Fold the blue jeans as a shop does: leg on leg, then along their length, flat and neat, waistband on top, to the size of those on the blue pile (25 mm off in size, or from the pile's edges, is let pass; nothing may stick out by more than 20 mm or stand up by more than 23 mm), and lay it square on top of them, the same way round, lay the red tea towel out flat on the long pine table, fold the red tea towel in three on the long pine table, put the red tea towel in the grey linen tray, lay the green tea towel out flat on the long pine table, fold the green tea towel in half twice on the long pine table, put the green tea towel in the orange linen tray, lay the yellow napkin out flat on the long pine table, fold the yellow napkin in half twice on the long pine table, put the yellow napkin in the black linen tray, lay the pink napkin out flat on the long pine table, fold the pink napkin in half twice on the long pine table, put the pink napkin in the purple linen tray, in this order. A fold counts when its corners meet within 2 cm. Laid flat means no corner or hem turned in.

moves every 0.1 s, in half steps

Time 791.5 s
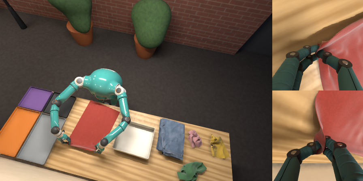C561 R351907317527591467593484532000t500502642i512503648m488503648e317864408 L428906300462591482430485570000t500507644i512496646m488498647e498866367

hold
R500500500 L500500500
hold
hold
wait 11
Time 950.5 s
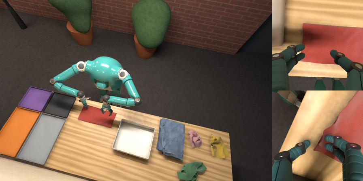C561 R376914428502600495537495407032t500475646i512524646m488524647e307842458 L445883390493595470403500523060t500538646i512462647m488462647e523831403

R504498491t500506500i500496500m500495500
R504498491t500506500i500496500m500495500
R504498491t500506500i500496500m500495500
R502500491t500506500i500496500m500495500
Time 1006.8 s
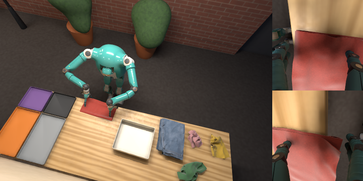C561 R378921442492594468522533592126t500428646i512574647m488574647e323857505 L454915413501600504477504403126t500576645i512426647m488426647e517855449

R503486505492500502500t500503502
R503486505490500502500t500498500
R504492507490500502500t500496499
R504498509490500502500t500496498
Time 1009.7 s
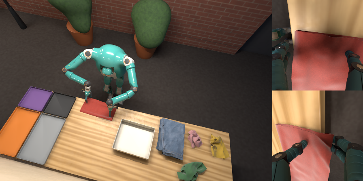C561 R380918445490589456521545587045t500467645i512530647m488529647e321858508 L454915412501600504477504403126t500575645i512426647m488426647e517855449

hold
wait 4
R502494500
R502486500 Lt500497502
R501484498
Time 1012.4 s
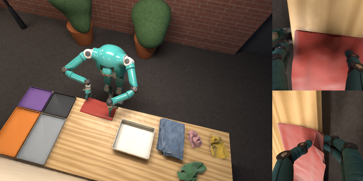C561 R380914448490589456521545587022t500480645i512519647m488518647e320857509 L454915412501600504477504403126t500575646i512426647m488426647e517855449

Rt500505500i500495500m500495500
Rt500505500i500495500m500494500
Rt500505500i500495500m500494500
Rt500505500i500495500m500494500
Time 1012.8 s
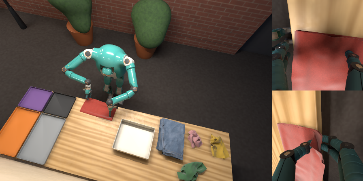C561 R380915448490589456521545587010t500486645i512513647m488512647e320857509 L454915412501600504477504403126t500575646i512426647m488426647e517855449

Rt500505500i500495500m500494500 Lt500498501
Rt500505500i500495500m500494500
Rt500505500i500495500m500494500
Rt500505500i500494500m500494500
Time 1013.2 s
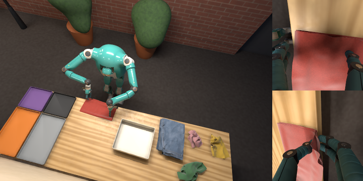C561 R380915448490589456521545587001t500489646i512509647m488507648e320857509 L454915412501600504477504403126t500575645i512426647m488426647e517855449

Rt500506499i500494499m500493499
Rt500502499i500493499
Rt500504498i500497499m500495498
Rt500511496i500493497m500491496
Rt500517493i500489495m500488494
Rt500520490i500486493m500485492
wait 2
L500500500
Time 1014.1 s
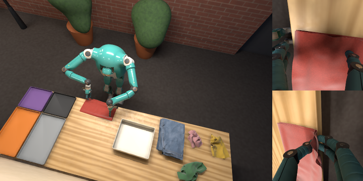C561 R380914448490589456521545587000t500489647i512507648m488506648e320857509 L454915412501600504477504403126t500575645i512426647m488426647e517855449

Rt500519491 L502492500504502499500
L502482501502504500500
L502476501500504500500
L503480503500506500500t500501500
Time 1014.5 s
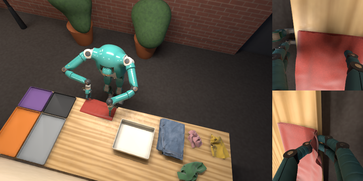C561 R380914448490589456521545587000t500489647i512507648m488506648e320857509 L454911413501600504474504403126t500573646i512426647m488426647e518853449

L507490503498508500500t500501499
L509498504496510501500t500501499
L510500506496510501500
L508500506498508500500t500501500
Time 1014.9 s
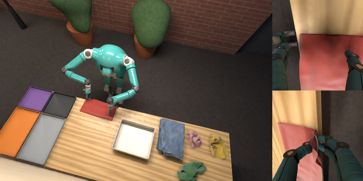C561 R380914448490589456521545587000t500489647i512507648m488506648e320857509 L456910414501600502468502405126t500575645i512426647m488426647e521852449

L503500505498506500500
L501500504
hold
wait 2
Lt500491500i500508500m500508500
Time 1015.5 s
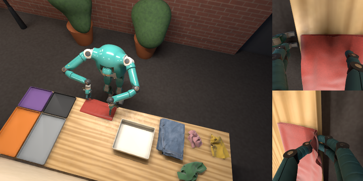C561 R380914448490589456521545587000t500489647i512507648m488506648e320857509 L457910414500600501466501406126t500575646i512426647m488426647e522852449

Lt500488500i500512500m500512500
Lt500489499
Lt500492499i500510499m500510499
Lt500493499i500510499m500510499
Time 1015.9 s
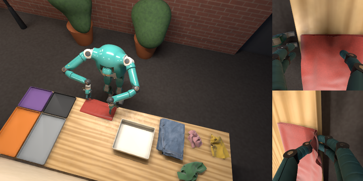C561 R380914448490589456521545587000t500489647i512507648m488506648e320857509 L457910414500600501466501406103t500561646i512441647m488441647e522852449

Lt500494500i500511500m500511500
Lt500494500i500512500m500512500
Lt500493500i500512500m500512500
Lt500492500i500512500m500512500
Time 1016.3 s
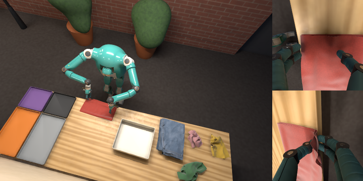C561 R380914448490589456521545587000t500489647i512507648m488506648e320857509 L457910414500600501466501406081t500553645i512455647m488455647e522852449

Lt500492500i500510500m500510500
Lt500492500i500505500m500505500
Lt500491500i500504500m500504500
Lt500491500
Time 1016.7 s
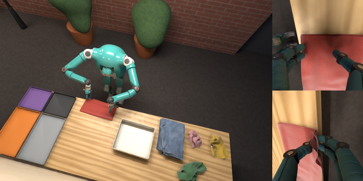C561 R380914448490589456521545587000t500489647i512507648m488506648e320857509 L457910414500600501466501406064t500543645i512462647m488463647e522852449

Lt500499500i500504500m500504500
Lt500492499i500510499m500509499
Lt500497500i500502500m500502500
Lt500489499i500505499m500505499
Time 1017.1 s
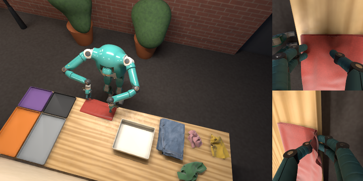C561 R380914448490589456521545587000t500489647i512507648m488506648e320857509 L457910414500600501466501406052t500537645i512468646m488468646e522852449

Lt500500501i500495500m500495500
Lt500502500
hold
Lt500502500
hold
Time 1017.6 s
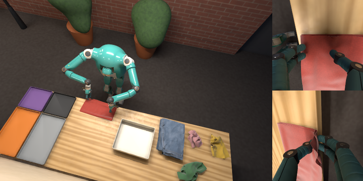C561 R380914448490589456521545587000t500489647i512507648m488506648e320857509 L457910414500600501466501406057t500538645i512464646m488464646e522852449

hold
L500506500
L500514500
L500518500
L500516500
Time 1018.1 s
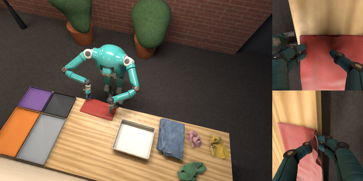C561 R380915448490589456521545587000t500489647i512507648m488506648e320857509 L457912414500600501466501406057t500538645i512464646m488464646e522853450

L500516500
L500514500
L500510500
hold
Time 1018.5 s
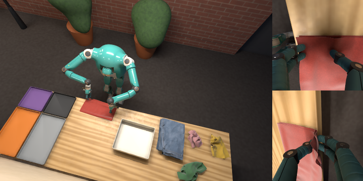C561 R380914448490589456521545587000t500489647i512507648m488506648e320857509 L456915414500600501466501406057t500538645i512464646m488464646e521855450

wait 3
L500504500
hold
L500506500
Li500499501
hold
hold
Lt500495500i500505500m500505500
hold
hold
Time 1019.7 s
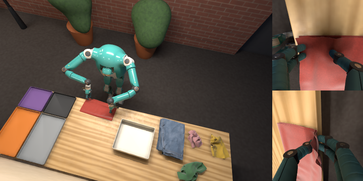C561 R380915448490589456521545587000t500489647i512507648m488506648e320857509 L456915414500600501466501406053t500535645i512466647m488466646e521855450

L500504500t500495500i500505500m500505500
Lt500495500i500505500m500505500
Lt500495500i500505500
L502506500t500495500i500505500m500505500
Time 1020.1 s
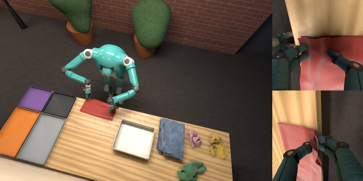C561 R380915448490589456521545587000t500489647i512507648m488506648e320857509 L456915414500600501466501406044t500531646i512470646m488471646e521855450

Lt500495500i500505500m500505500
Lt500495500i500505500
Lt500495500i500505500m500505500
Lt500495500i500505500m500505500
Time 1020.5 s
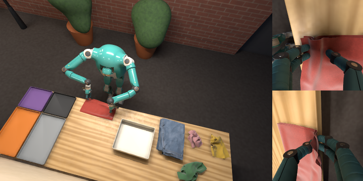C561 R380915448490589456521545587000t500489647i512507648m488506648e320857509 L456915414500600501466501406035t500527646i512475646m488475646e521855450

L500506502t500495500i500504500
Lt500495500i500504500m500505500
Lt500495500i500504500m500505500
Lt500495500i500504500m500505500
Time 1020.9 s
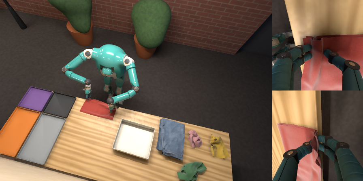C561 R380915448490589456521545587000t500489647i512507648m488506648e320857509 L456915414500600500466501406026t500523646i512480646m488480647e521855450

Lt500495500i500504500m500505500
Lt500495500i500504500m500505500
Lt500495500i500504500m500505500
Lt500494500i500504500m500505500
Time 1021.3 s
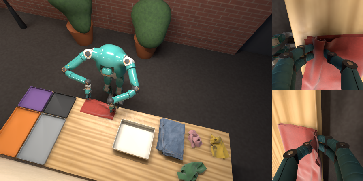C561 R380914448490589456521545587000t500489647i512507648m488506648e320857509 L456915414500600500466500406018t500519646i512484646m488485647e521855450

L502506501t500499500i500504501m500505500
Li500505500m500506499
L502506501i500506500m500506500
Li500506499m500506499
Li500506499m500506499
Li500506499m500507499
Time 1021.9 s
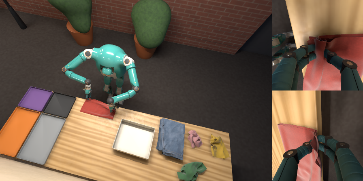C561 R380914448490589456521545587000t500489647i512507648m488506648e320857509 L456915414500600501466501406013t500519646i512488647m488491647e522855450

Li500506499
Lm500506499
Li500506499m500507499
hold
Li500506499m500502499
L500506498i500506499
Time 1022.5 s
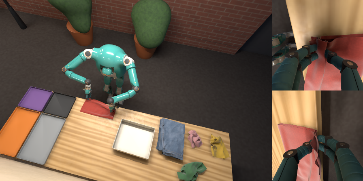C561 R380914448490589456521545587000t500489647i512507648m488506648e320857509 L456915415500600501466501406010t500520646i512492647m488495648e522855450

Li500507499
Lt500488496i500508496m500510496
L502504500t500479491i500515492m500518492
Lt500472486i500520488m500523488
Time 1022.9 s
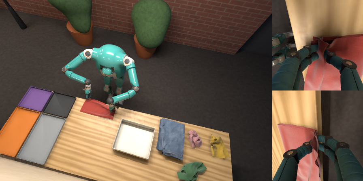C561 R380915448490589456521545587000t500489647i512507648m488506648e320857509 L456915414500600501466501406003t500516645i512495646m488497647e521855450

hold
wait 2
Lt500476488
R500496498 L500502498
R501488498 L501498498
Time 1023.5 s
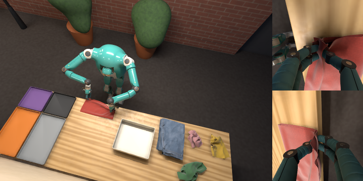C561 R380914448490589456521545587000t500489647i512507648m488506648e320857509 L456915414500600501466501406001t500515645i512496646m488498646e521855450

R501476496 L501490496
R498466492 L501480494
R497456486e497470488 L498474492
R498450482e498466484 L496470491498502500500
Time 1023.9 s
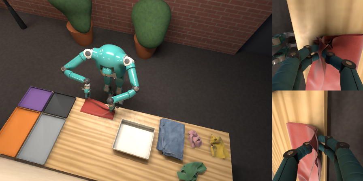C561 R380906446490589456521546587000t500489647i512507648m488506648e320853507 L456910413500600501466501406001t500515645i512496646m488498646e521853449

R496446476 L495466487496500501500
R493450471504500499500 L494466485496498501500
R492450467508500498500 L496466482494496501500
R492454465510500498500 L496468482492496502500
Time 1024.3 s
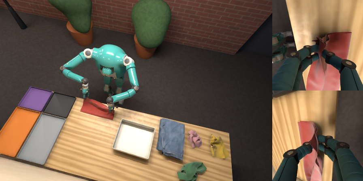C561 R379894440491591459521542588000t500489647i512507648m488506648e321846504 L455903409499600497467497406001t500515645i512496646m488498646e520849448

R491454461510498498500 L496470482492496502500
R490456457510498498500 L492468483492494502500
R487456454510500498500 L492468481492494502500
R487458454510502498500 L492468481493496504500
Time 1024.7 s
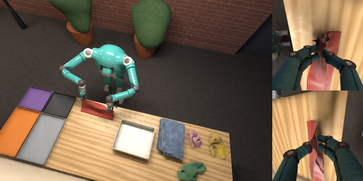C561 R376885430492594466521535591000t500489647i512507648m488506648e323841498 L454896405498600491471491405000t500515645i512496646m488499646e520846447

R488456456510500498500 L493468479493496504500
R490456457510500498500 L495464479492494502500
R490454457510500498500 L495462479494496501500
R488450460508500498500 L493456477496498501500
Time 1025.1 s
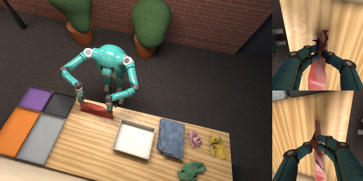C561 R374875421494596473522527594000t500489647i512507648m488506648e328835492 L452888401497599486474486404000t500515645i512496646m488499646e518842446

R489448463508500500500 L493454477496496501500
R492448465508500500500 L491454478
R494452466506500499500 L491458480498498500500
R496458472506500499500 L492462483498498500500
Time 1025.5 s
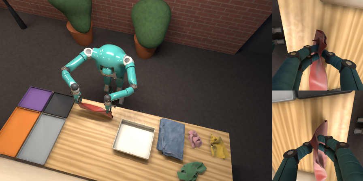C561 R373864414495598479522522595000t500489647i512507648m488506648e335828487 L450878396497599484476484404000t500515645i512496646m488499646e514836444

R497468480504500499500 L495468487498498500500
R497478486502500500500 L498476490
R498488492 L499486494498500500500
hold
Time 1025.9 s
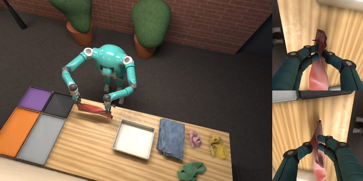C561 R372860411496598481522520596000t500489647i512507648m488506648e338825484 L450873394496599483477483404000t500515645i512496646m488499646e512833444

hold
L500500500
hold
R500500500502500500500
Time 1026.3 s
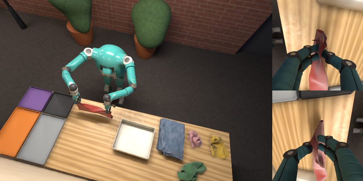C561 R372860411496598481522520595000t500489647i512507648m488506648e338825484 L450873394496598483477483404000t500515645i512496646m488499646e513833444

hold
hold
hold
hold
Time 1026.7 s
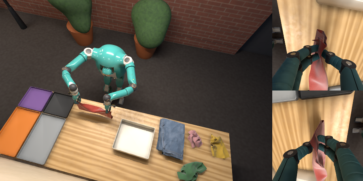C561 R372860411496598481522519596000t500489647i512507648m488506648e338825484 L450873394496598483477483404000t500515645i512496646m488499646e513833444

hold
hold
hold
hold
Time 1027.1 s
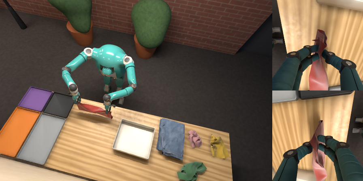C561 R372860411496598481522519596000t500489647i512507648m488506648e338825484 L450873394496598483477483404000t500515645i512496646m488499646e513833444

hold
hold
hold
hold
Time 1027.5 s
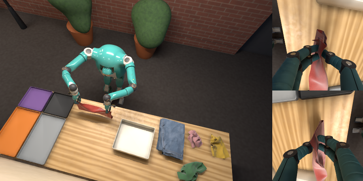C561 R372860411496598481522519596000t500489647i512507648m488506648e338825484 L450873394496598483477483404000t500515645i512496646m488499646e513833444

hold
hold
hold
hold
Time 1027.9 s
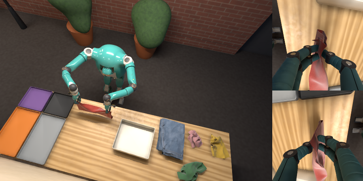C561 R372860411496598481522519596000t500489647i512507648m488506648e338825484 L450873394496598483477483404000t500515645i512496646m488499646e513833444

hold
R500498498
R499498494499496502500 L499498506500496502500
R497496488497492505500 L499496513501492504500
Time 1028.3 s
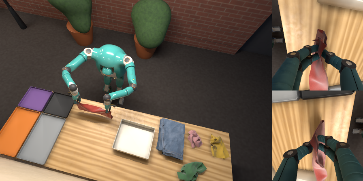C561 R372860410495598481520520596000t500489647i512507648m488506648e339825484 L450873395496598483479483404000t500515645i512496646m488499646e513833444

R493494479496488509500 L500494518499488504500
R489492470495482512500 L497492523499484504500
R489490462493476514500 L493488532499480506500
R490488457492474516500 L488486538500478508500
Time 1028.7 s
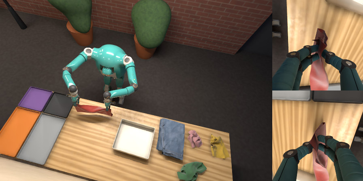C561 R369858403489596475504525597000t500489647i512507648m488506648e342822482 L448871401494598482492481402000t500515645i512496646m488499646e516834444

R488486458492472518500 L487486540500476510500
R488486458492472518500 L485486541500474510500
R488486460490472519500 L482486539500474508500i500518490
R486488460490472519500 L478486538500476508500e500492500
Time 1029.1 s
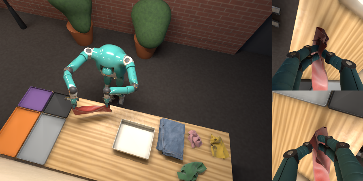C561 R367855394482593466480530593000t500489647i512507648m488506648e346820479 L445868409491597480512481403000t500515645i512496646m488499646e517835445

R491488461492472518500 L476484538500476508500e500482500
R495486460492472518500 L475484541500476508500e496484499
R501486461490472517500 L470486540498476509500
R505488462490472517500 L466484539500476510500
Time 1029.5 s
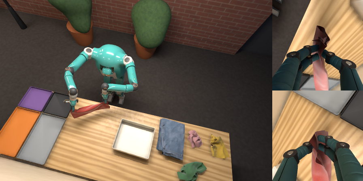C561 R366852385479588457457531584000t500489647i512507648m488506648e350818478 L439865418488597477531481407000t500515645i512496646m488499646e516832444

R507486461492472518500 L466480537500476510500e480484494
R509484461492472518500m500485493 L467480534500476508500e483470496
R512484464490472519500 L466482531500476508500e476476495
R513482468490472519500 L462480530500476510500e469484497
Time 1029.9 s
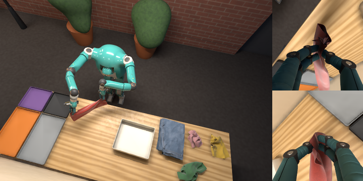C561 R368848377477581447436529571000t500489647i512507648m488505648e354817476 L431861425486596474548484414000t500515645i512496646m488499646e511828443

R515488470492472516500 L459484528500476508500e469480497
R515482470492472516500 L458482524498476509500e467468498
R516488474492472518500 L456486525498474509500e463476499
R518486473490472519500 L454484523500474510500
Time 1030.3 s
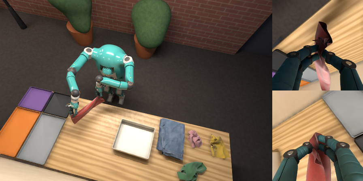C561 R372845370479575437419523554000t500489647i512507648m488505648e357816475 L422857431485594470565487425000t500515645i512496646m488499646e503823443

R520482473490470517500 L452482522500476510500
R521486475492472516500 L454488521498476509500
R522488478493476516500 L457488518497478507500
R519490483493480514500 L462488513499482506500
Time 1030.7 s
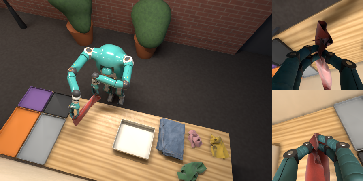C561 R377842365484569430408515536000t500489647i512507648m488505648e359816474 L412854435485593467577490437000t500515645i512496646m488499646e493821443

R514494489494484510500 L471492509499488506500
R509498494497490505500 L480496509499492504500
R503500497499496502500 L489498505
hold
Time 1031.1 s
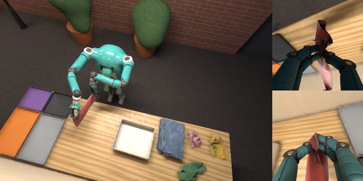C561 R378841363486567427405512530000t500489647i512507648m488505648e359816474 L408853436484593466581492441000t500515645i512496646m488499646e488820444

hold
hold
hold
hold
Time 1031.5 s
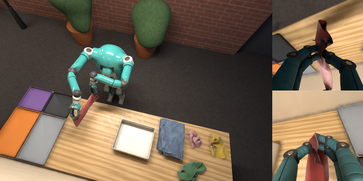C561 R378841363486567427405512530000t500489647i512507648m488505648e359816474 L408853436484593466581492441000t500515645i512496646m488499646e488820444

hold
hold
hold
B501499500
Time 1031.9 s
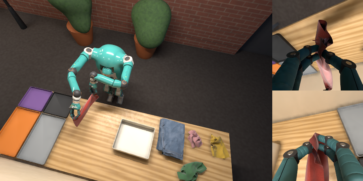C561 R378841363486567427405512530000t500489647i512507648m488505648e359816474 L408853436484593466580492441000t500515645i512496646m488499646e488820444

B502497501
B503494502
B504491502
B506488503
